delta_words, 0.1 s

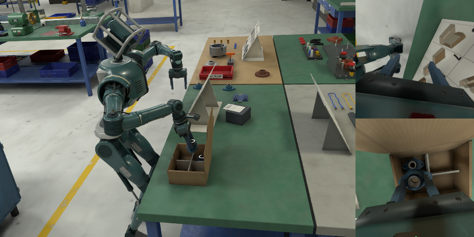R -4 862 1397, 31 95 -4, -13 0 -99, 45. L -59 825 2028, 0 100 0, 99 0 -13, 75. Base. Camera 986, -4 46 89, 100 8 0

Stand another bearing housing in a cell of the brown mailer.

R right 1 down 1 near 46 cw 3 close 9 L right 0 B500500500
